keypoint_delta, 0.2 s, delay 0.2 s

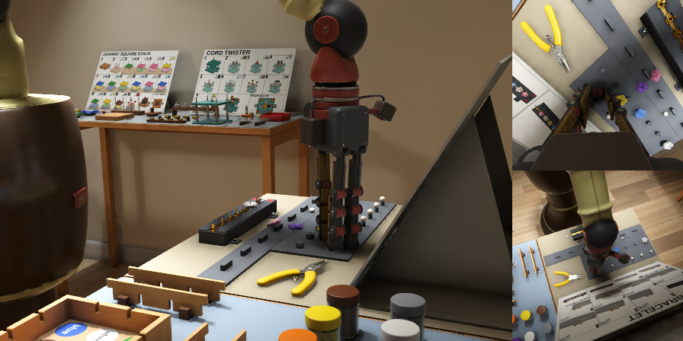R 105 262 819, 0 100 0, -44 0 90, 31. Camera 287, 0 21 98, 100 2 0

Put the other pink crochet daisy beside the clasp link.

R500501500485500529512500473
